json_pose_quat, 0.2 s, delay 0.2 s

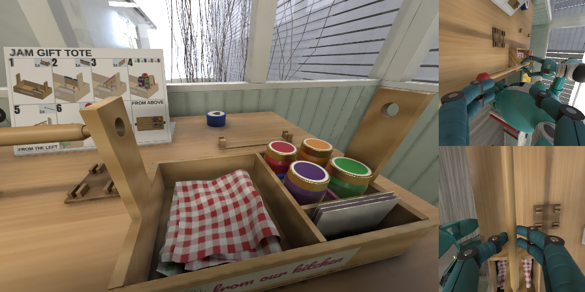R 339 192 179, 1 5 -100, 100 1 1, 9, tips 0 -13 145, 12 13 146, -12 13 146. L 341 464 264, -1 -86 -50, 0 -50 86, 57, tips 0 38 146, 12 -36 147, -12 -36 146. Base. Head -10 30. Camera 197 -16 229, 85 -15 -50, -17 -99 0
{"right": {"position": [0.339, 0.192, 0.179], "rotation": [0.016, -0.704, -0.710, -0.021], "gripper": 0.009, "thumb": [0.000, -0.013, 0.145], "index": [0.012, 0.013, 0.146], "middle": [-0.012, 0.013, 0.146]}, "left": {"position": [0.341, 0.464, 0.264], "rotation": [0.498, 0.867, -0.002, -0.002], "gripper": 0.057, "thumb": [0.000, 0.038, 0.146], "index": [0.012, -0.036, 0.147], "middle": [-0.012, -0.036, 0.146]}, "base": [0.000, 0.000, 0.000], "head": [-0.173, 0.522]}

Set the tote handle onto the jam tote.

{"right": {"position": [0.339, 0.181, 0.180], "rotation": [0.017, -0.704, -0.710, -0.021], "gripper": 0.000, "thumb": [0.000, 0.013, 0.130], "index": [0.012, -0.013, 0.132], "middle": [-0.012, -0.011, 0.134]}, "head": [-0.175, 0.522]}
